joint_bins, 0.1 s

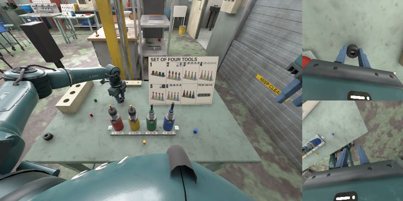R joints 113 67 -89 109 -74 108 -129, 393 -323 1104, 0 -1 -100, -12 -99 1, 31. L joints 81 43 -101 70 -90 71 -76, 549 313 817, 0 0 -100, 97 -24 0, 33. Torso joints 387. Base. Head 12 46. Camera 108 17 1316, 68 14 -72, 21 -98 0

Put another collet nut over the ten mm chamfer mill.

128 128 128 128 128 128 128 71 128 128 128 128 128 128 128 56 128 134 117 134 128 128
